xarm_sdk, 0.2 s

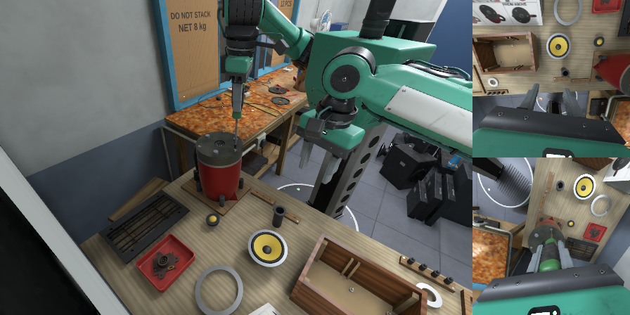R 579 53 373, 1 0 -100, 62 78 1, 29. L 506 284 297, 0 0 -100, 20 -98 0, 50. Base. Camera 837 516 602, -39 -69 -61, -88 46 4
right.set_servo_cartesian([579.0, 52.9, 372.7, 179.7, 0.2, 141.4])
right.set_gripper_position(224)
left.set_servo_cartesian([505.5, 283.7, 297.4, -180.0, -0.1, 11.4])
left.set_gripper_position(388)
base.move(0.0, 0.0, 0.0)

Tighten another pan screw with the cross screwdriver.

right.set_servo_cartesian([579.0, 52.3, 371.7, 179.7, 0.1, 166.9])
right.set_gripper_position(0)
left.set_servo_cartesian([505.7, 283.6, 296.9, -180.0, -0.1, 11.4])
base.move(0.0, -0.1, 0.0)
